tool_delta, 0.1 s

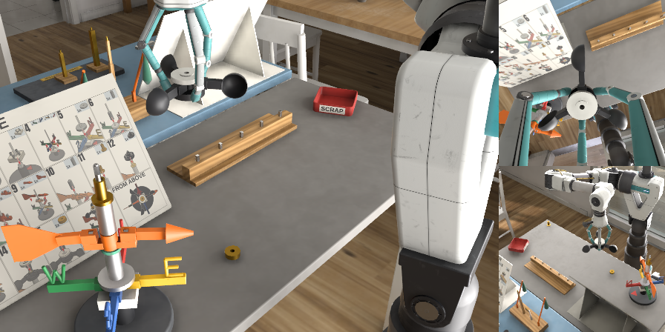R -107 413 865, 0 100 0, 100 0 -5, 50, tips 0 -31 198, 26 16 199, -28 17 199. Base. Camera 1462, 0 55 83, 100 0 0

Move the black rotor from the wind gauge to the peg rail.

R574526530500500517485t500514497i480491494m522489494 B500500500
